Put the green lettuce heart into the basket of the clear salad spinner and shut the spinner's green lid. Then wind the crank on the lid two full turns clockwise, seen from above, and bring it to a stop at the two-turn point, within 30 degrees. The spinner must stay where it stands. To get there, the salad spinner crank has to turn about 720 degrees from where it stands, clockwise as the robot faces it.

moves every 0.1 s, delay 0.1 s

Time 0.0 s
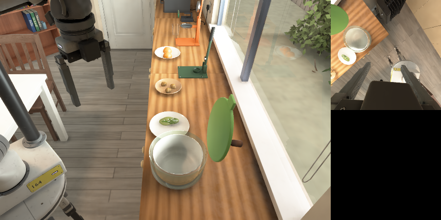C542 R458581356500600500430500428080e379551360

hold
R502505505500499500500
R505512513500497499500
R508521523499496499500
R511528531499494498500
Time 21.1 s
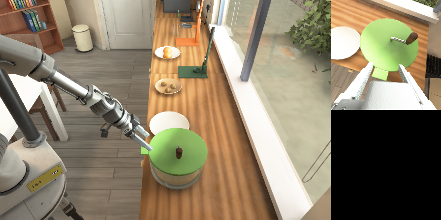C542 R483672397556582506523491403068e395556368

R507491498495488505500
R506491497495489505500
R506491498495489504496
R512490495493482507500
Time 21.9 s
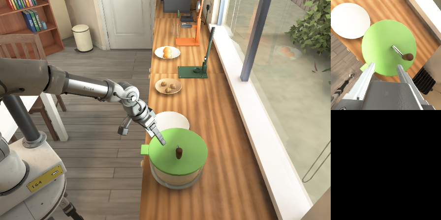C542 R493663393533594510570483431058e408564345

R534500483484459516500
R532501484485462514496
R526501486487469512500
R518501490491479508500
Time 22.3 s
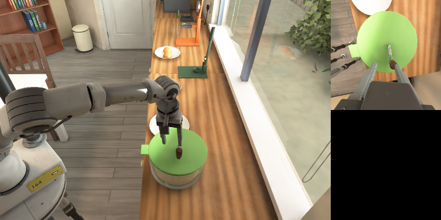C542 R507662386507600501598493483048e429584344

R509500496495489503500
R503500498498497500500
hold
hold
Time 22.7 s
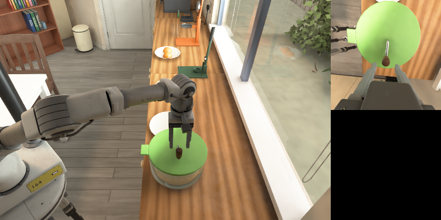C542 R511662384500600493600500503048e436591349

R500510500
R500520500
R500523499
R500518500500500500460
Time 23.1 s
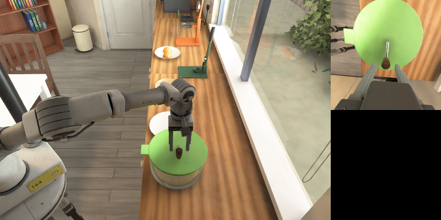C542 R512667384500600493600500502048e436592349

R500510500500500500460
R500503500500500500460
R500500500500500500471
hold
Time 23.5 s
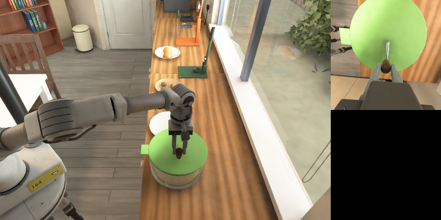C542 R512671384500600493600500502024e437594349

hold
R500500500
R500504500
R500509500500501500500e502505496
R497510500500506500500
R493510500500513500500
R487510502500525500500
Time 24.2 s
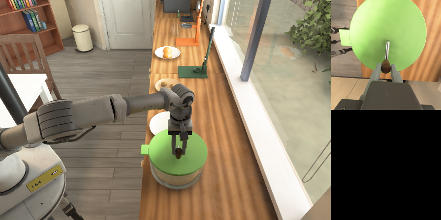C542 R511671384500600493600500497024e437594348

R481510505500538500500
R477511511500548501500
R475511517501555501500
R478511523501557501500
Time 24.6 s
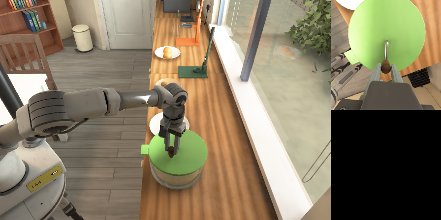C542 R503671386497600494582499443025e434588349

R481511527501557501500e496492514
R488511531501557501500e499497517
R494512533501557501500e501500521
R501512534501557501500e503503524
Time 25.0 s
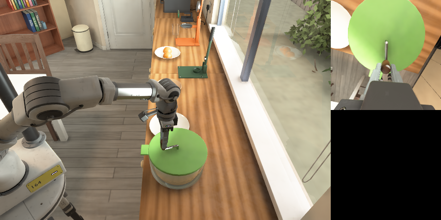C542 R496671396494600499513500401025e430583355

R508512533501557500500e505506524
R515512530500558500500
R520513526500557500500
R525513520500558500500
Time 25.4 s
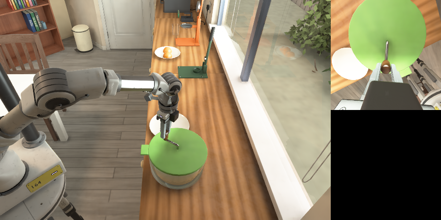C542 R499671408495600504436500423025e431584365

R528513515500558500500
R530513508500558500500
R530514503500556500500
R527514498500548500500
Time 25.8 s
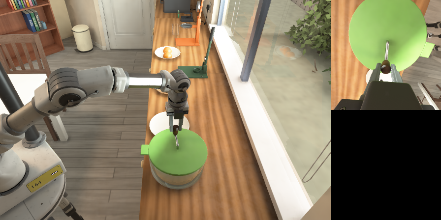C542 R510671414500600507400500496025e434590375

R521514495499538500500
R515514495499526500500
R509513496499516500500
R505510498499508500500
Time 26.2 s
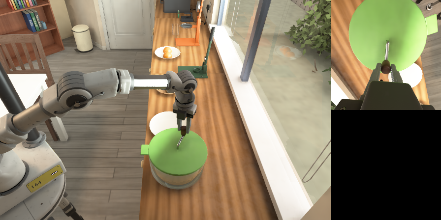C542 R518671412503600507410500544024e437595379

R502506499
R501505499
hold
hold
R501503500499500500519
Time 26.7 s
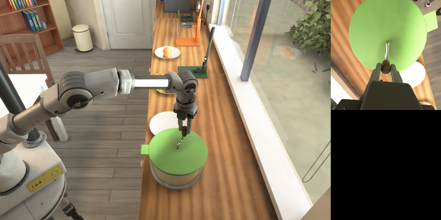C542 R518671412504600507412500548024e437596379

R501501499499500500524
R501500500
R500498500500500500500
hold
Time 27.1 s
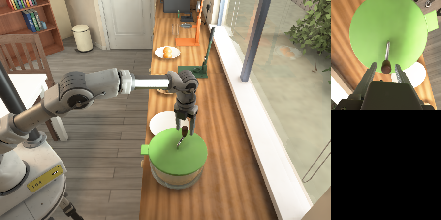C542 R519671412504600506412500548048e437596380

R500500500500498500500
R500499500501490499500
R500497501501479498500
R500497501500463497500e502499490
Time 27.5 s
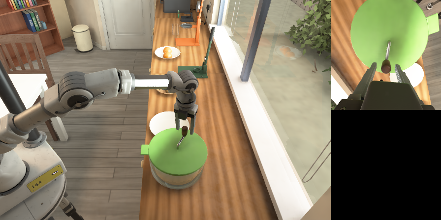C542 R519671412504600507410500543048e437596379

R500497501498450496500
R500499500498444496500
R500499500498442496500
R500500500498441495500
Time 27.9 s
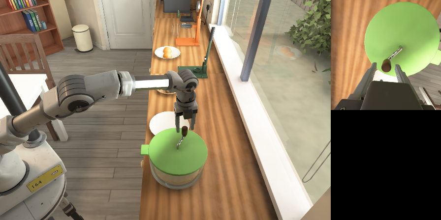C542 R519670413504600508405506469048e438596376

R500500500498441495500
R500500500497441495500
R500501499497442496500
R500501500497441496500
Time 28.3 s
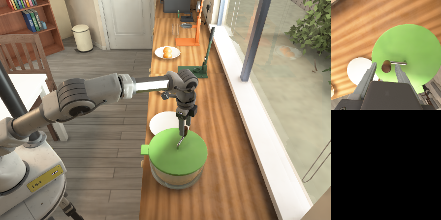C542 R519670412505600508460509409048e439596372

R500500500498441496500e504506490
R500500500498441495500
R500500500498441495500
R500501501497441495500
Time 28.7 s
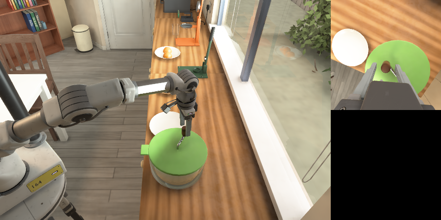C542 R519670412504600508543505410048e440598369

R500500500497443496500
R500500499498455497500
R500500500499470498500
R500501500499484499500
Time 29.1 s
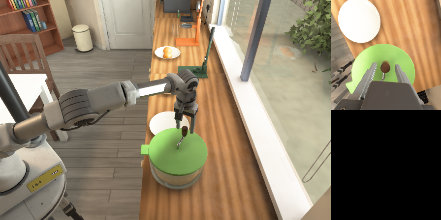C542 R519670412504600508592499460048e441600367

R500500500
hold
hold
R499502500
R499503500499500500460
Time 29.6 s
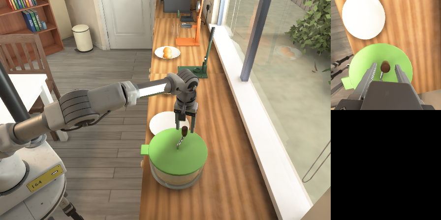C542 R519670412504600507595499469048e441600367

R500502500499500501460
R500501501499500501460
R500501500500500500467
R500500500
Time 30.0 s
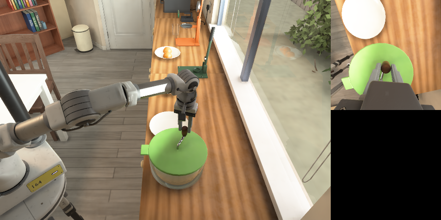C542 R518671412503600506595499469025e442601368

hold
R500501500
R500505500
R501509500500501500500
R503510499499506500500
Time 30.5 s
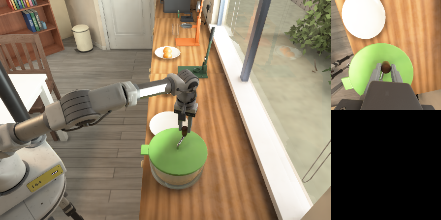C542 R518671412503600507595499469024e442601368

R506510496499513500500
R510510492500525500500
R514511487500536500500
R515511480499547500500
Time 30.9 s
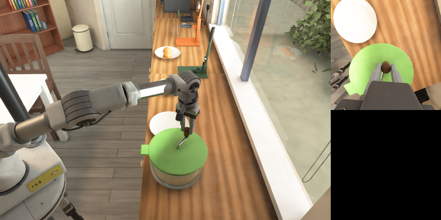C542 R521671411504600506588499452025e442602369

R514511475499553501500e503508498
R509511471499556501500
R504512469499555501500
R497512469499556501500
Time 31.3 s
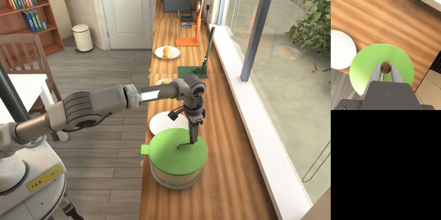C542 R526671401508600501524499403025e442603369

R491512470499556502500
R485512472500556502500
R480513476500555502500
R475513481500556502500
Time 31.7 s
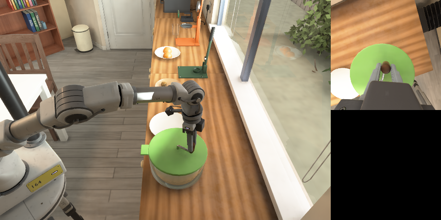C542 R524671391508600496456500410025e440597365

R472513486500555503500
R469513492501555503500e487482500
R468513498501555502500e487482503
R468513505500555502500e487484508
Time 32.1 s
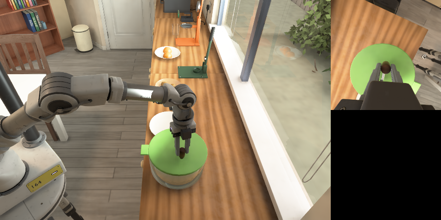C542 R513671384502600493402501479025e433587365

R469514511500556502500
R472514517501555502500
R476514521501553502500
R482514522501547502500
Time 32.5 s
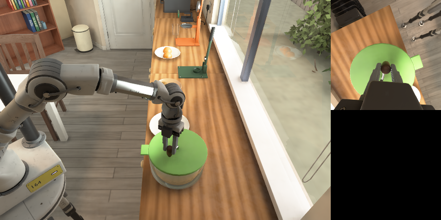C542 R501671387496600495416500555025e427580369

R488514521501538501500
R493514516500526501500
R497513511500515501500
R499509507501507501500e500502508
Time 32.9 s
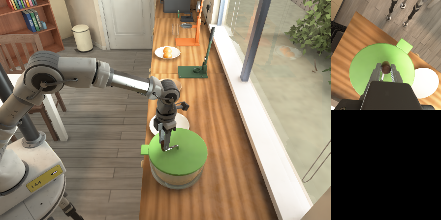C542 R497672393494600497452500588025e424577374

R500505504
R500504503
hold
hold
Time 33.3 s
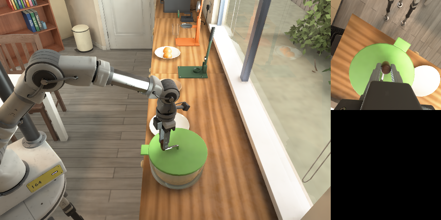C542 R497672394494600498455499590024e424577376

R500502503500499500519
R500500503500499500524
hold
hold
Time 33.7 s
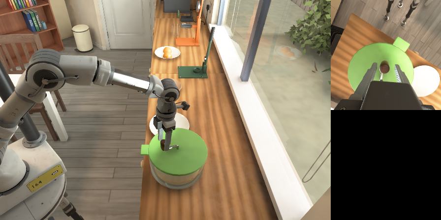C542 R497672395494600497455500589046e424577377

hold
R501500500501499501500
R500498499501491501500
R500497498501479502500
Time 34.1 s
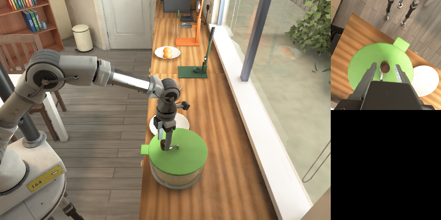C542 R497671394493600498453498588048e424577376

R500496499502463502500
R501497499503450502500
R500498499504444502500
R500499500505442502500
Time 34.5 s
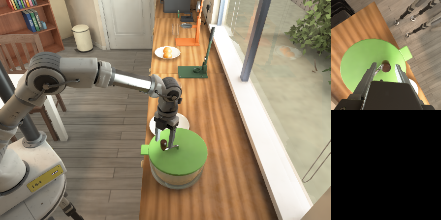C542 R497670394492600497413495549048e425578374

R500500500505442502500
R500501500505442502500
R499501500505442502500
R500501500505442502500
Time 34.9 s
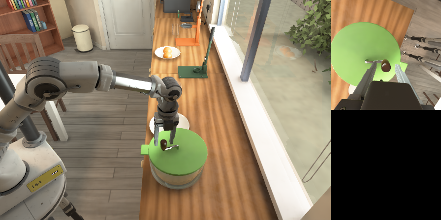C542 R497670394492600497406491467048e426578368

R500500500505442502500
R500500500505442502500
R500500500505443501500e505505484
R500501500505442501500
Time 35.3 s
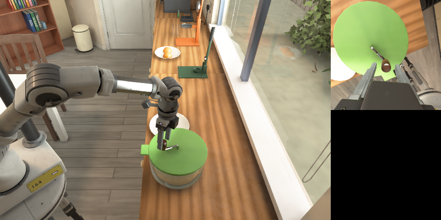C542 R497670394492600497461494408048e428580363

R500500500505442502500
R500500500504442502500
R500500500505442502500
R500501500505442502500
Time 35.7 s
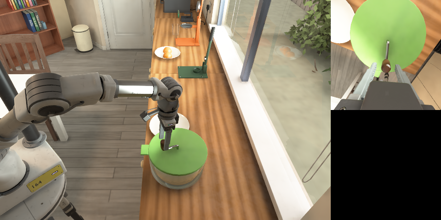C542 R497670394492600497532500405048e430582357

R500500500505443501500
R500500500505442501500e506509486
R500500499504442502500
R500501499504442502500
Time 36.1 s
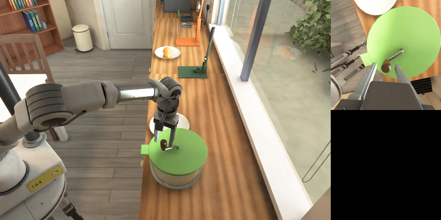C542 R497670394492600497595507471048e432585352

R500500501505442502500
R500500500505442502500
R500500500505442501500e506512487
R500500500505442501500
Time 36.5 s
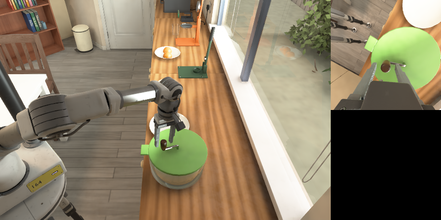C542 R497670394492600497585509552048e434589348

R500500500505442502500
R500501500505444502500
R500501500504456501500
R500500500503470501500
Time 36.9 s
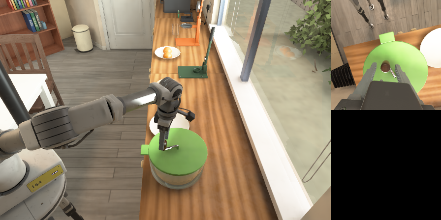C542 R497670394492600497529505595048e436594343

R500500501501484501500
hold
hold
hold
